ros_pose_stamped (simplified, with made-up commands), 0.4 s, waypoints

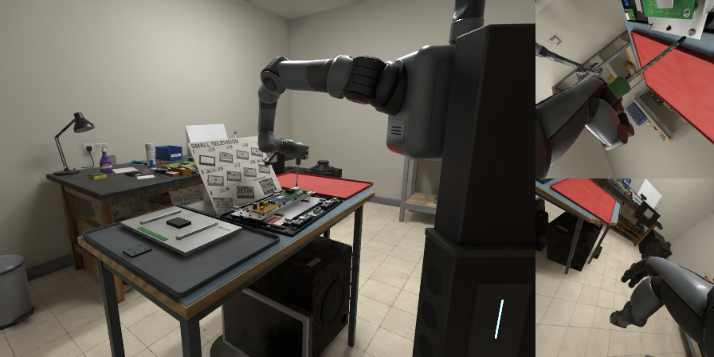R 470 -516 184, 0 0 -100, 84 54 0, 63, tips 16 7 123, 27 86 125, 6 86 125, -16 86 121. L 654 302 187, 89 -44 -15, 46 86 19, 0, tips 23 -35 95, 24 -40 68, 6 -38 65, -13 -37 59. Base. Camera -683 453 370, 98 1 -22, 1 -100 -1
right_pose: {position: {x: 0.4697, y: -0.5159, z: 0.1835}, orientation: {x: 0.477, y: 0.879, z: 0.000, w: 0.000}}
right_gripper: {position: 0.0625}
right_thumb: {thumb_x: 0.0165, thumb_y: 0.0071, thumb_z: 0.1234}
right_index: {index_x: 0.0271, index_y: 0.0860, index_z: 0.1247}
right_middle: {middle_x: 0.0056, middle_y: 0.0862, middle_z: 0.1248}
right_ring: {ring_x: -0.0161, ring_y: 0.0860, ring_z: 0.1212}
left_pose: {position: {x: 0.6543, y: 0.3019, z: 0.1872}, orientation: {x: 0.246, y: 0.717, z: -0.086, w: 0.647}}
left_gripper: {position: 0.0000}
left_thumb: {thumb_x: 0.0226, thumb_y: -0.0348, thumb_z: 0.0946}
left_index: {index_x: 0.0245, index_y: -0.0404, index_z: 0.0685}
left_middle: {middle_x: 0.0056, middle_y: -0.0383, middle_z: 0.0650}
left_ring: {ring_x: -0.0130, ring_y: -0.0373, ring_z: 0.0595}
base: {forward: 0.0000, left: 0.0000, turn_left: 0.000}

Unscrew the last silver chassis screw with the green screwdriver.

right_pose: {position: {x: 0.4696, y: -0.5161, z: 0.1835}, orientation: {x: 0.477, y: 0.879, z: 0.000, w: 0.000}}
right_gripper: {position: 0.0620}
right_thumb: {thumb_x: 0.0167, thumb_y: 0.0077, thumb_z: 0.1234}
right_index: {index_x: 0.0273, index_y: 0.0853, index_z: 0.1247}
right_middle: {middle_x: 0.0056, middle_y: 0.0868, middle_z: 0.1246}
right_ring: {ring_x: -0.0163, ring_y: 0.0860, ring_z: 0.1212}
left_pose: {position: {x: 0.6522, y: 0.2975, z: 0.1868}, orientation: {x: 0.268, y: 0.709, z: -0.107, w: 0.644}}
left_thumb: {thumb_x: 0.0227, thumb_y: -0.0361, thumb_z: 0.0937}
left_index: {index_x: 0.0244, index_y: -0.0409, index_z: 0.0662}
left_middle: {middle_x: 0.0056, middle_y: -0.0400, middle_z: 0.0597}
left_ring: {ring_x: -0.0130, ring_y: -0.0383, ring_z: 0.0578}
base: {forward: 0.0000, left: 0.0001, turn_left: 0.000}
